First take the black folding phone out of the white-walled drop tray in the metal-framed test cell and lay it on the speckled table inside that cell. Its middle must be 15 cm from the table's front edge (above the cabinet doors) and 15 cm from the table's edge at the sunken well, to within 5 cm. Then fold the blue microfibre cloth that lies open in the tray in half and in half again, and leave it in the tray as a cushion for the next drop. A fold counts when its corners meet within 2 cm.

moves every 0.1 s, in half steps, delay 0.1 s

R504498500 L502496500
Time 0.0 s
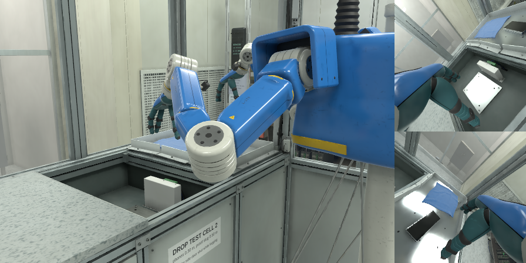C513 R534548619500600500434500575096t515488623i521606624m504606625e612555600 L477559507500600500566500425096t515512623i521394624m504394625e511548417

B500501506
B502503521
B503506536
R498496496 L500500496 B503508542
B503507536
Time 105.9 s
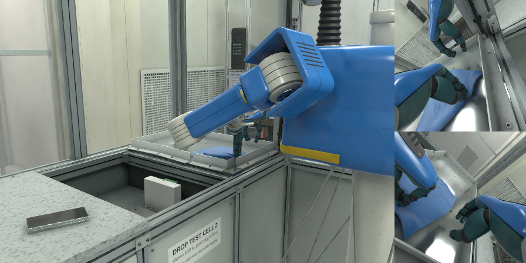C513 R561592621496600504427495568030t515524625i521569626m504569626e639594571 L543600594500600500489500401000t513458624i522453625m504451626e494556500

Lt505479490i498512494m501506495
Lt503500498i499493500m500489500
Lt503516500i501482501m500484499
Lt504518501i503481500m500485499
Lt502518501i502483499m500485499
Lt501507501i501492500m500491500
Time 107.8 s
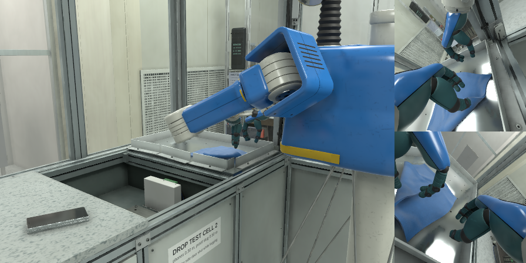C513 R561592621496600504427495568030t515524625i521569626m504569626e639594571 L539589597500600500492500400031t515476624i521431625m504431625e492550502

L465476524500486502500
L472482519500490502500e497482510
L477486513502492500500
L487490506
hold
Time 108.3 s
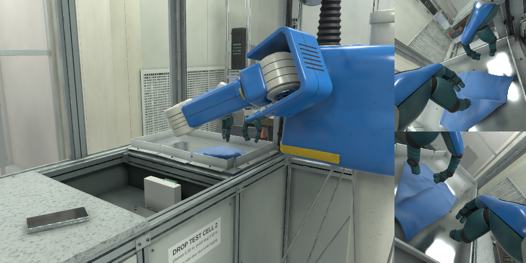C513 R561592621496600504427495568030t515524625i521569626m504569626e639594571 L531584602500600500502500400031t515476624i521431625m504431625e492546505

hold
hold
L500498498500506502500t500502500i500497500m500497500
L498502498500514500500
L496504500500522500500
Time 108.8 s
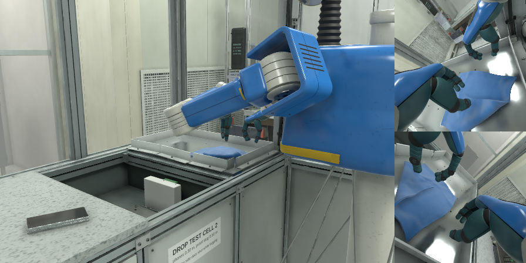C513 R561592621496600504427495568030t515524625i521569626m504569626e639594571 L531584602500600500500500400033t515477624i521429625m504429625e492546505

L494506501500530500500
L494508501502536500500
L494510501502538500500
L492510501500538500500
L492510503500538500500
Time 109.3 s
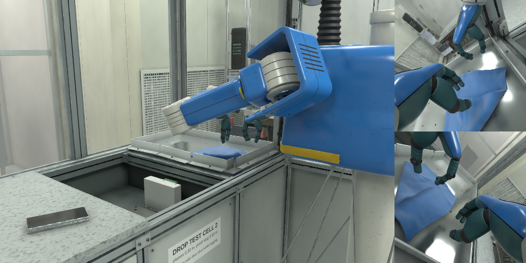C513 R561592621496600504427495568030t515524625i521569626m504569626e639594571 L529588603500600500467500406035t515478624i521428625m504428625e490545504

L492510503502540498500
L492510501502540498500
L494508501502540500500
L494508503502540500500
L494508503500538500500
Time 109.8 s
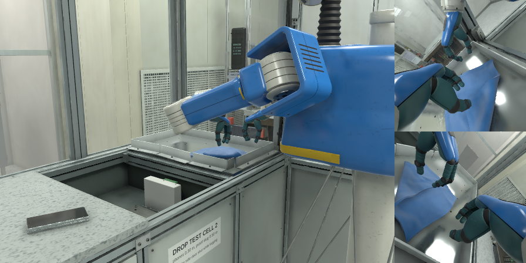C513 R561592621496600504427495568030t515524625i521569626m504569626e639594571 L527591604501600501436502423035t515478624i521428625m504428625e492545507

L494510501500536500500
L496514500502528500500
L496522498502520500500
L498528498500510502500
L500528498
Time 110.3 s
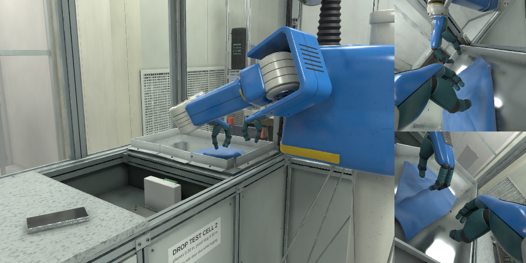C513 R561592621496600504427495568030t515524625i521569626m504569626e639594571 L526596605502600502421502439035t515478624i521428625m504428625e495546510

L502524498
L500518496
L500510496
hold
hold
